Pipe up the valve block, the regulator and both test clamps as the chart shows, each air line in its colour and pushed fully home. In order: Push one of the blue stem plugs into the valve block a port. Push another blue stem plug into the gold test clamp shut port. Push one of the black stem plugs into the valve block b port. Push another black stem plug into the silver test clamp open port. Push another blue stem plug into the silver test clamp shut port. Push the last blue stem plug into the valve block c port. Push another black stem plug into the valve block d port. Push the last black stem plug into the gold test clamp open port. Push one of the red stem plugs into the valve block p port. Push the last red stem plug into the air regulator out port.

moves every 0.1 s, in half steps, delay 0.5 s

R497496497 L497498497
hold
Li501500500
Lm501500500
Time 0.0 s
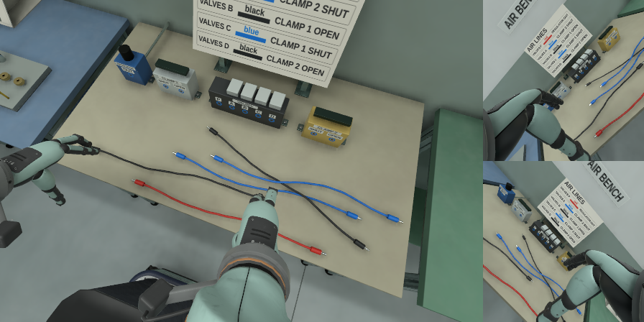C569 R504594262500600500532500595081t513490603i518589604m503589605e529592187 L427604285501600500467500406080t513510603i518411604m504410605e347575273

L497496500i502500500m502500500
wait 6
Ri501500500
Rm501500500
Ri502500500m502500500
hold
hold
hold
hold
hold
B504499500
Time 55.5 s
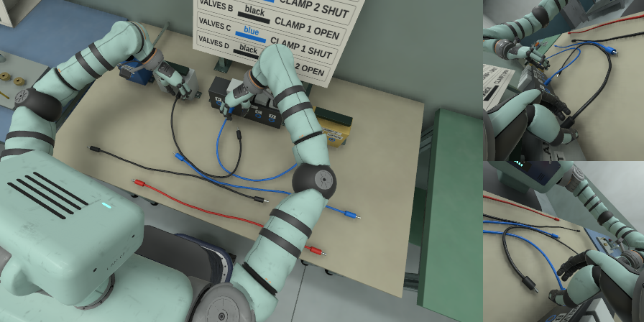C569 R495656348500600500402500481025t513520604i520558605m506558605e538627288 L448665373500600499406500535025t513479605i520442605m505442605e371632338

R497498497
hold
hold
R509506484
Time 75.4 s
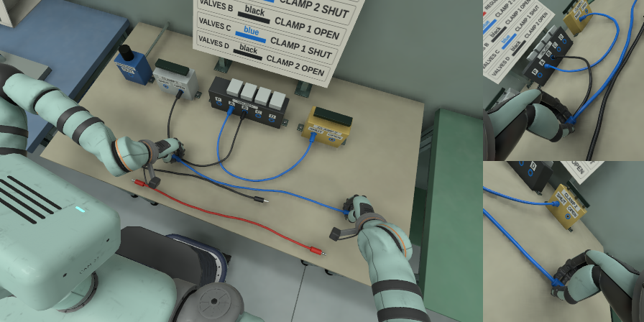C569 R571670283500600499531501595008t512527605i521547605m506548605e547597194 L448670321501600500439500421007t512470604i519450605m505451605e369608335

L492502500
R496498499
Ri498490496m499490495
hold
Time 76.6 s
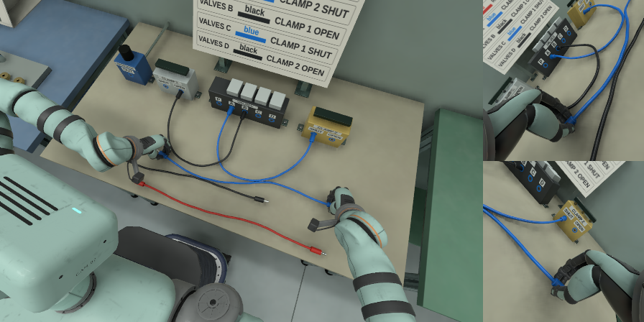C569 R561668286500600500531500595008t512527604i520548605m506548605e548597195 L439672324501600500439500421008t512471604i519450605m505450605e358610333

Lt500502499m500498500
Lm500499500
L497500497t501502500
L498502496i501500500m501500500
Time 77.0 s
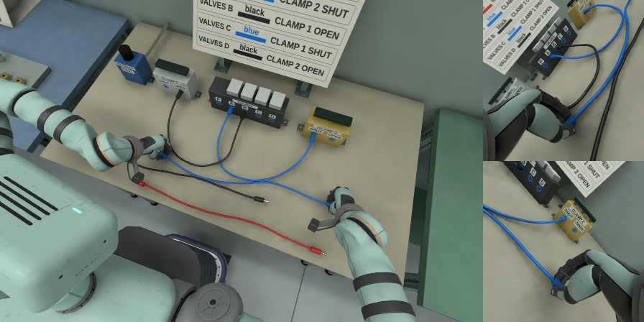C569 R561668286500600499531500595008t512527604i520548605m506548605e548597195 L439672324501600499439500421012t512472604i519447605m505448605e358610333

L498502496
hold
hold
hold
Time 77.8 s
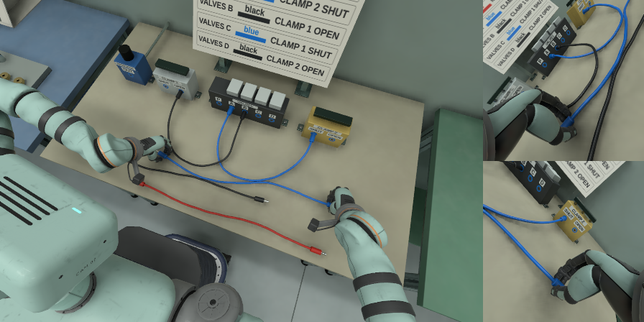C569 R561668286500600499531500595008t512527604i520548605m506548605e548597195 L439673324501600500439500421016t513476604i520446605m506447605e359610334

Rt504521492m498489494 Lt501492497i499504498m500503498
Lt502483493i498508497m499506496
R496494499 L499496499t503476490i498512496m499509495
R492482500 L500480500t503479491
R486468506500498500500t503523491i498489496 L499462501t502480492
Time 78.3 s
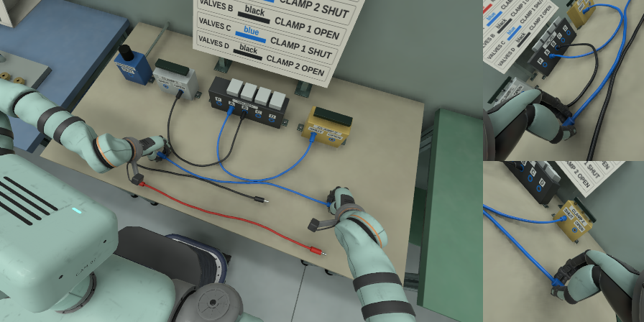C569 R561668286500600499531500595008t512527604i520548605m506548605e548597195 L439673323501600500439500421011t512474604i520450606m506450605e358610333

R479466511500488500500 L496458507500508500500t502483493i498511496m500508497
R474470517500478500500m499489494 L496460513500518500500t501487496i498509497m500506498
R469472526500472500500 L495464517500524500500
R466474529501468501500m499489495 L493470520500528500500
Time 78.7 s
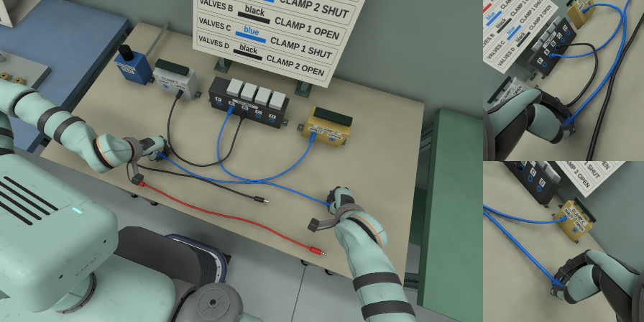C569 R560667287500600499531501595008t513527605i520548605m505548605e548597195 L439672323501600499439500421008t513471603i520450605m505450604e358609333

R462474530501466501500t503522492i497490496m499490495 L493474523500528500500t502486495
R459476533501466499500 L493474526500528500500t502483494m499507497
R455478538501464499500 L492476530499530499500t503481492i498510496m499508496e472504486
R454482542500464500500t502521492 L490478532500528500500t503479491i498512496m499509496
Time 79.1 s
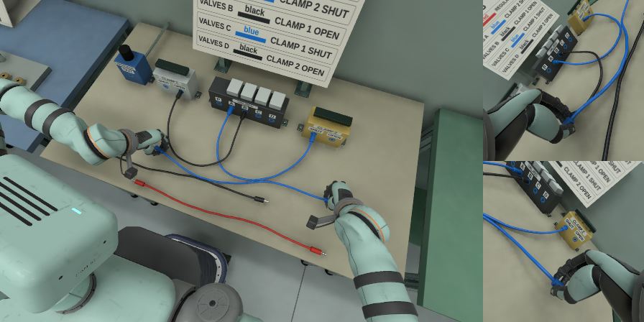C569 R556661290500600499520501598008t513527605i521548605m505548605e549598196 L439664326500600499432500427008t513471604i520450605m506450605e352606330

R450486544500466500500m500491496 L491482535501528499500
R450488544501466501500t502520493 L492486536501530499500i498512495
R449488545501466501500 L491488537500528500500
R449492545500466500500 L488492537500528500500
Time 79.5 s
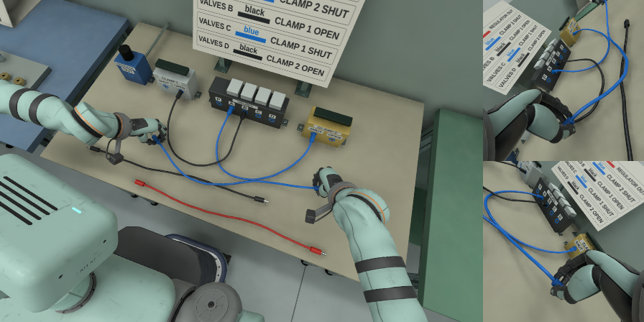C569 R547656297501600500494500600008t513527605i520548606m504548605e554603202 L438658332500600499418499443008t512471604i520450605m505450604e344607327

R449494545500466500500 L489494539500528500500
R447496547501466501500 L488496540500528500500
R449498545501466501500t501519493i498490496 L489498539501530499500
R453502544501466499500m500492496 L489498536501530499500
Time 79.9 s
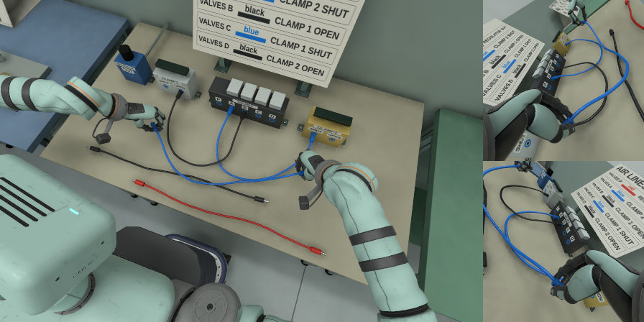C569 R536654307500600500467500594008t513527605i520548606m504548605e560610215 L436655340500600499407500463008t513471604i520450605m505450605e341609326

R454502542501466499500 L488500535503528500500
R453504541500466500500 L491504535501528501500
R457508539501466501500 L492506533500528500500
R462510536501466501500 L492508530500528500500
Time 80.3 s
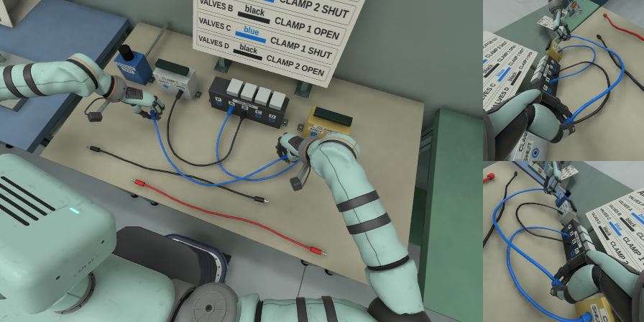C569 R525653318500600500443500582008t513527605i520548606m504547605e562618233 L434654349500600498401500484007t513470604i520450605m505450605e341613327

R468510530501466499500 L493510529501528501500
R472510528501468499500e475514558 L494514527501528501500
R479512524501470501500 L495512520501524499500
R484514518500476500500 L498512514501520499500
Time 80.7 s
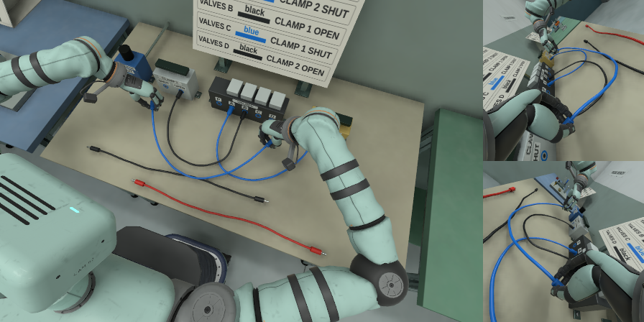C569 R515655328500600499423500564008t512527605i520548605m504548605e559625249 L432655358500600499400500507007t513470604i520450605m504450605e344618330

R488518516501488499500 L499516513501512501500
R491522513 L498522511t502481493i498512496m500510496
R493518507 L499518507t502483493i498511496m500509496
R497510503 L499510501t502485495i499510497m500507497
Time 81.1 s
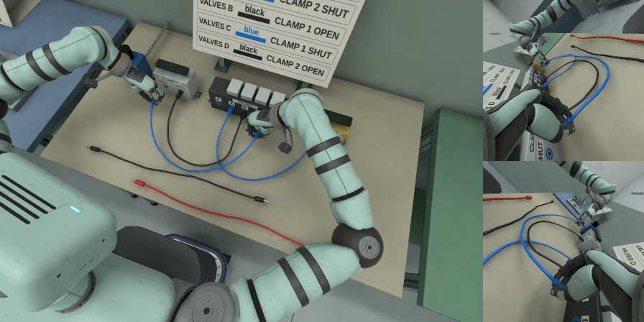C569 R508658335500600500409500542008t512527605i520548605m504548605e554628261 L431658364500600499404500528007t513470603i520450605m504450605e349622333

L499504499m500507497
R500498497 L500500497
Lm500508497e506496503
R500498497
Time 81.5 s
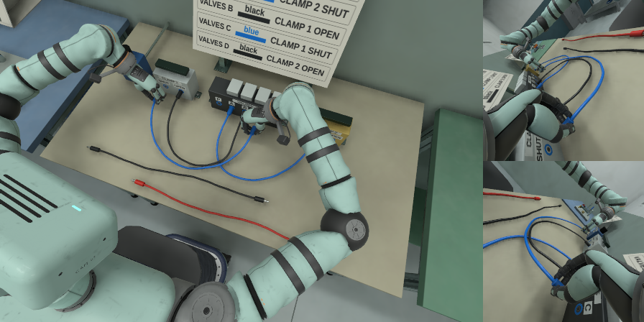C569 R506663339500600500406500534008t512527605i520548605m504548605e551631265 L431663368500600499406500535007t513471604i520450605m505451605e352625334

Rt500519493
hold
R498496496500498500500
hold
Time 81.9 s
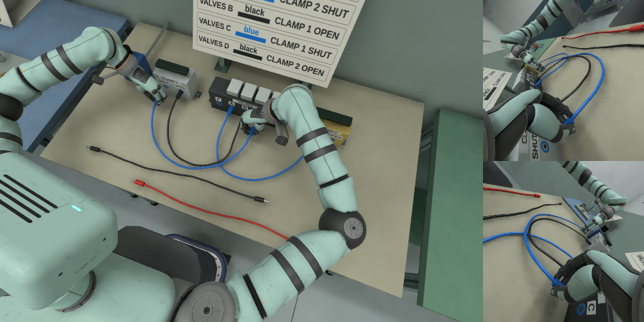C569 R506664339500600500406500534008t512527605i520548605m504548605e551632265 L431665368499600499406500535008t513471604i521451606m505451605e352625334

R499498499500500500500
L501498496
R500496497m501490495
hold
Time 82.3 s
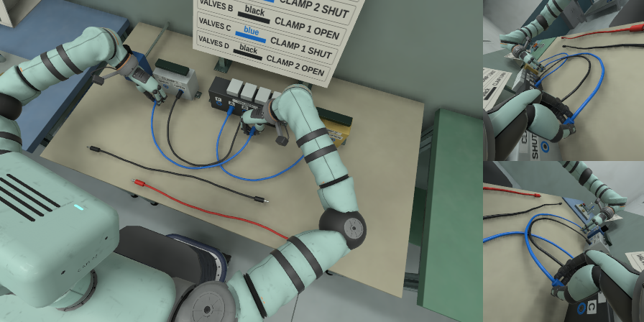C569 R506664339500600500406500534008t512527605i520548605m504548605e551632265 L431664368499600499406500535008t513471604i521451605m505451605e352625334

hold
hold
R502498513499504501500 L503496508500506500500
R506500524497508500500t501518494m498491496 L508496518497510500500
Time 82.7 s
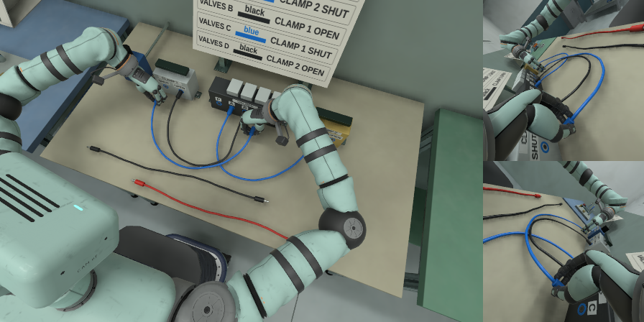C569 R506664339500600500406500534008t511527605i520548605m504548605e551632265 L431665368499600499406500535008t513471604i521451605m505451605e352625334

R507500525 L508498521497508500500t502482493i497510496m500509496
R505498521500504500500 L507498519500506500500t502480492i497511496m499510495
R504496514 L505496512t502477491i497513495m499511495
R502496510 L503494508t502480492i497511496m499510496
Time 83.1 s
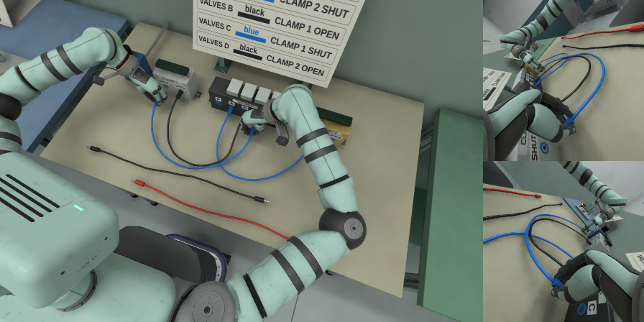C569 R506664339500600500406500534008t511527605i520547605m507548605e551632266 L431664368499600499407500536008t513471604i521451605m505451605e353625335

R502496507 L503496508t501483494i497510497m500508497
R502498504 L502498507m500508496
R501498501
R501498501 L501498501m500509496
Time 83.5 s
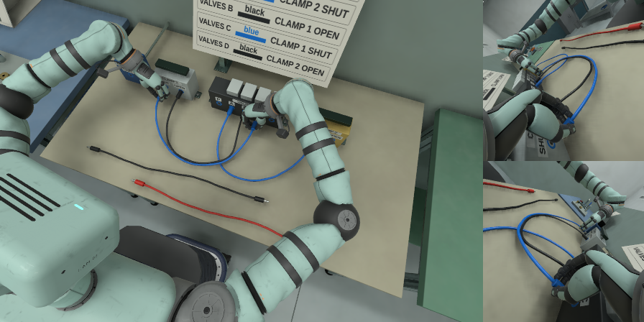C569 R508665345500600498407500538008t511527605i520547605m505548605e548632270 L433665373499600498409500541007t513471604i521451605m505451605e359626336

Rt502518494i498492497 L501498501t501481493i498512496
Lt501480492i498513495m499510495
hold
R499496499 Lt500482494i497512496m499509496
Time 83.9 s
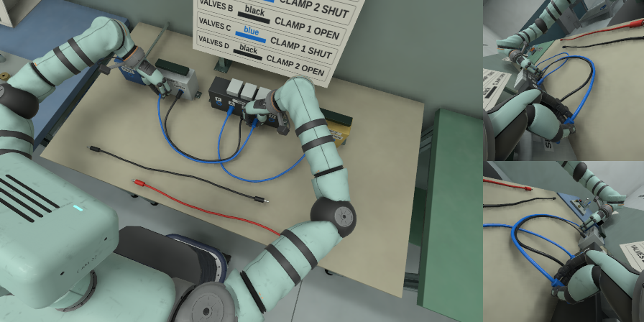C569 R508664346500600499407500538008t511527605i520547605m505548605e547632271 L434664374499600498409500541008t513471604i520450606m505451605e361626337

Lt500483494i497511496
L500496500
L500496503t500485494m499508496
L500496503t500486496i498510497m499507497
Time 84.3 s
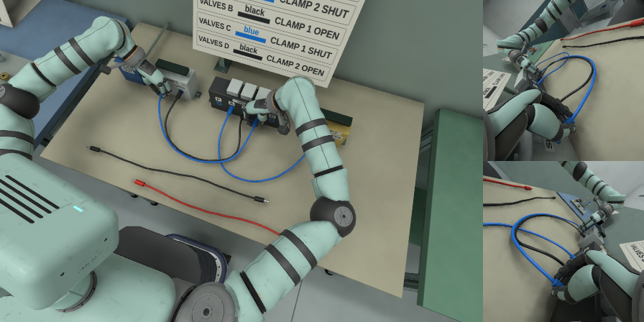C569 R508665347500600499408500538009t512526605i520547605m505548605e547633271 L434664375499600498409500541007t514471604i521450606m505451605e361626337

Lt499487496
Lm500507497
Lt499488496
Lt498490497i497509497m500506498
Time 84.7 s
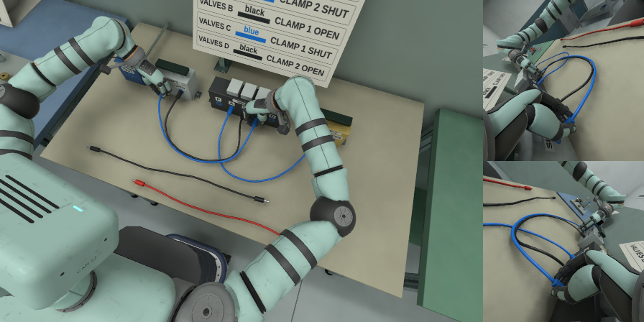C569 R508664347500600499408500538009t512526605i519547605m505548605e547632271 L434664375499600498409500541007t515471604i521450606m505451605e362626337

Lt498492497i497508497m500505498
Lt498493498m500504498
L494498492t498494499i498507498
L490498481t498492498i498508498m500505498
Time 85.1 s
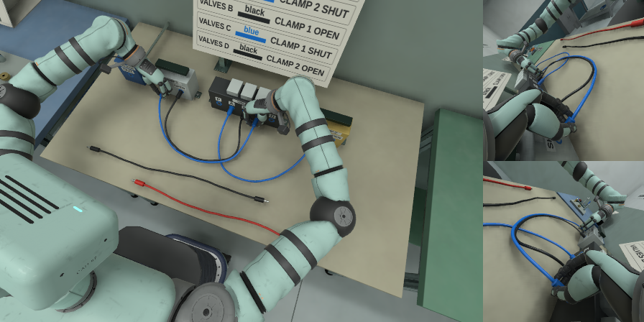C569 R508664347500600499407500538009t512526605i519547605m505548605e547632271 L435664375499600498409500542008t515471605i522450607m505451606e362626337

L487498470t499490497
L485494465t500490497
L490496472t500492498i499506498m499504499
L496498483t500493498i499505498m499503499
Lt500494499
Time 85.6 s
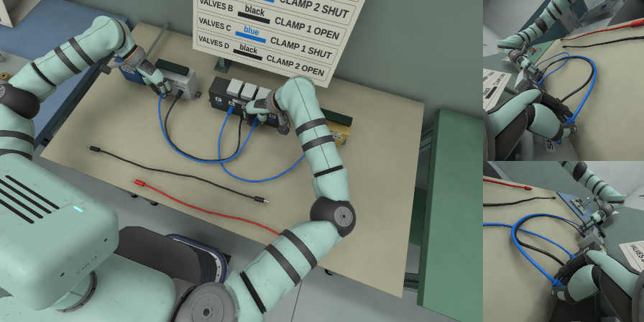C569 R508665347500600499407500538009t512526605i519547605m505548605e547632271 L434664373499600498409500541009t514473605i520451606m506452605e360626336

Li499504499
Lt500495499m500502499
Li499503499
hold
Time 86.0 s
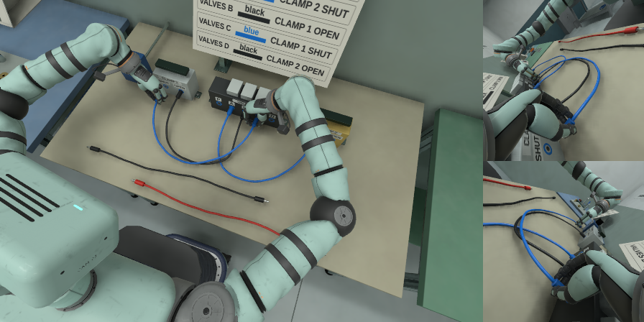C569 R508664347500600499408500538009t512526605i519547605m505548605e547632271 L432664368499600499409500541009t513473605i521452606m505452606e354626335

hold
L498504496
L498512496
L498520496
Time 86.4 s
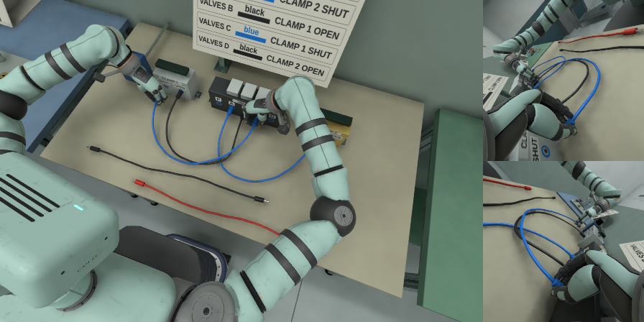C569 R508664347500600499407500538009t512526605i519547605m505548605e547632271 L432664368499600498409500541009t513474606i521452606m505452606e354626335

L501524496
L500522497
L499516499
L497508497
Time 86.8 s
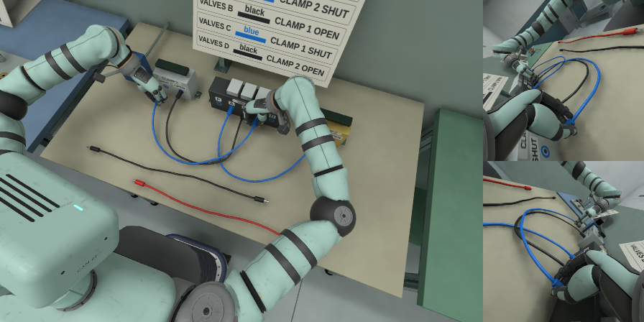C569 R508664347500600499407500538009t512526605i519547605m505548605e547632271 L432665368499600498409500541009t513474606i520451606m505452606e354627335

L497502497
hold
hold
Lt500497499i500502499m500501499
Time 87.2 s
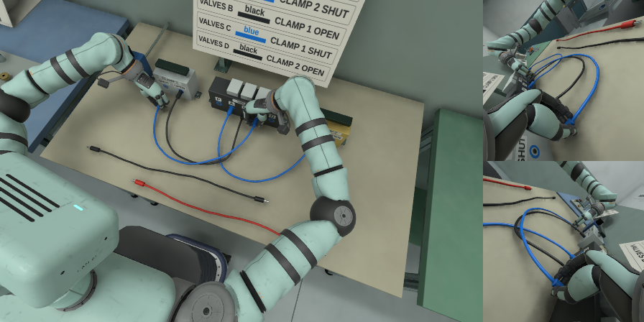C569 R508664347500600499407500538009t512526605i519547605m505548605e547632271 L432671367499600498409500541009t513474606i520451606m505452606e354629335

Lt500499500i500501500m500501500
Lt500501500i500499500m500499500
Lt500501500i500499500
Lt500502500i500498500m500498500
Lt500502500i500497500m500497500
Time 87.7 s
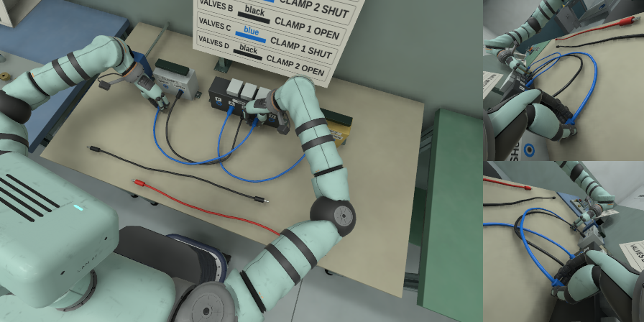C569 R508664347500600499408500538009t512526605i519547605m505548605e547632271 L432672367499600498409500541010t513474606i520451606m505452606e353630335

Lt500505500i499493500m500494500
Lt500502499i499495499
Lt500500499
Lt500498499i500500499m500499500
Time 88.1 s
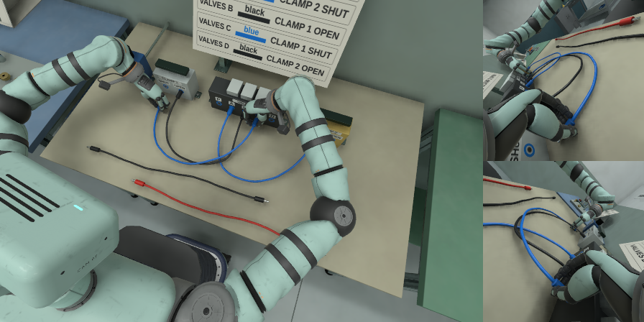C569 R508664347500600499407500538009t512526605i519547605m505548605e547632271 L432672367499600498409500541013t513476606i521450606m505451606e353630335

L500498497
L500500500
L499502504t500499500
L499502504
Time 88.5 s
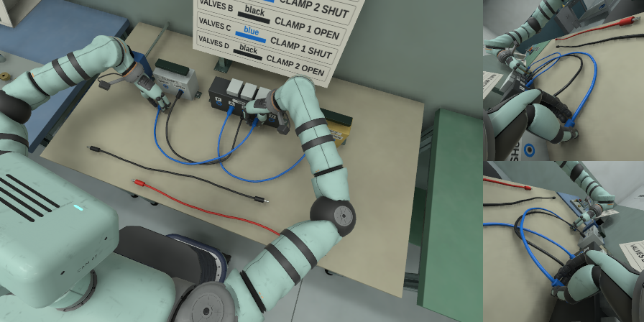C569 R508664347500600499407500538009t512526605i519547605m505548605e547632271 L432672367499600498409500541021t513479605i520445606m505445606e353630335

Le509496502
Lt499499500
hold
hold
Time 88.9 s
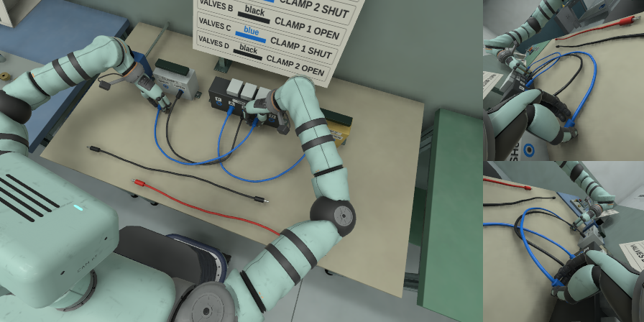C569 R508664347500600499407500538009t512526605i519547605m505548605e547632271 L432672368499600498409500541019t513477605i520445605m505445606e354630335

L496500499t499496500i500501501m500503500
L494498500t499494500i500504501m500505500
Lm500505500
Lt500495500i500507500m500505500
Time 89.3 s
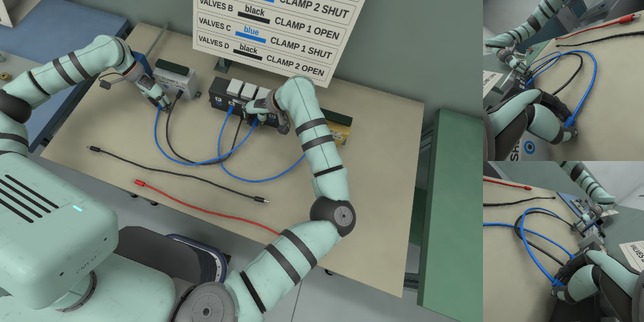C569 R508664347500600499407500538009t512526605i519547605m505548605e547632271 L432673368499600498409500541018t513476605i520445605m505445605e354629335

L499500499t501491497i499506498m500503498
Lt502482493i498510496m500507496
Lt503480492
L498492496t503480491i498511496m499508496
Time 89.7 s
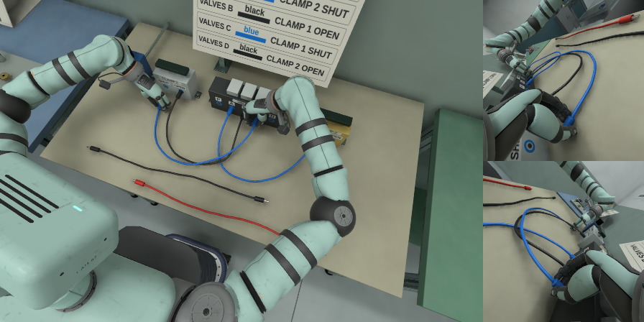C569 R508664347500600499407500538009t512526605i519547605m505548605e547632271 L431672369499600498409500541013t513473605i520446606m505448606e354629335

L498482493t503479490i498512495m499510495
L497472492500498500500t503479490
L497466489500496500500
L498466490500496500500t503479491
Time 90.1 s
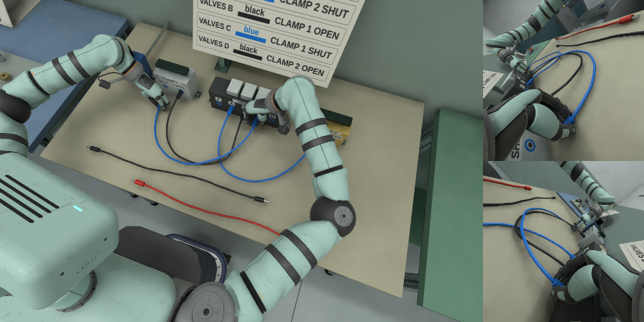C569 R508664347500600499407500538009t512526605i519547605m505548605e547632271 L431673369499600498409500541009t512471604i520448606m506450605e354629335

L501472496501494499500
L504484498501494499500
L503492500500494500500
hold
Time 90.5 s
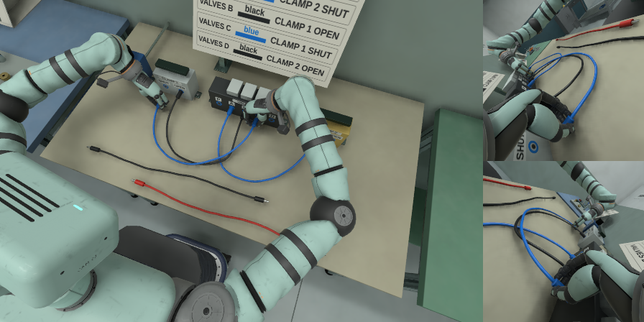C569 R508664347500600499407500538009t512526605i519547605m505548605e547632271 L430669368499600498408500540008t513470604i519448605m505450605e352627334

hold
L501498499
hold
hold
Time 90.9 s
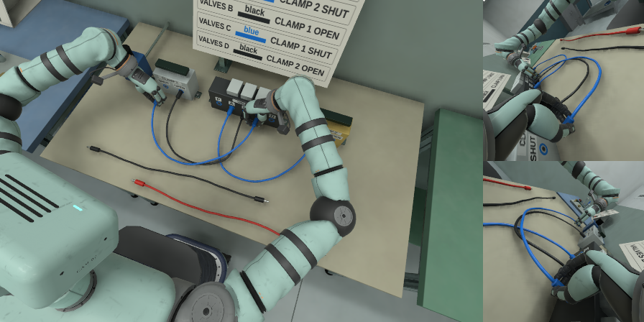C569 R508664347500600499408500538009t512526605i519547605m505548605e547632271 L431664367500600499407500536008t513470604i519448605m505450605e352625334

hold
L503496511501510499500
L508496524501520499500
L510498525501518501500
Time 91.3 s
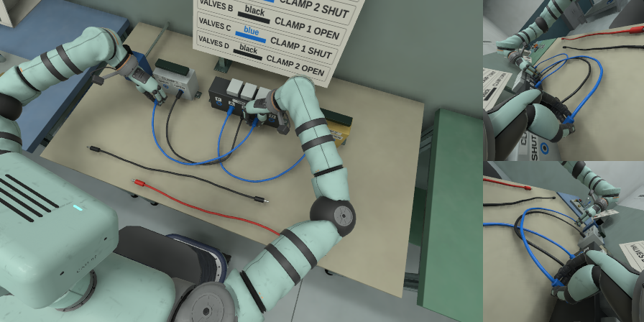C569 R508664347500600499407500538009t512526605i519547605m505548605e547632271 L431664368500600499406500535008t513470604i519448605m505450605e352625334

L508500521501510501500
L505498515
L502496510500502500500
L502496507e521512503
L502498504e516514503
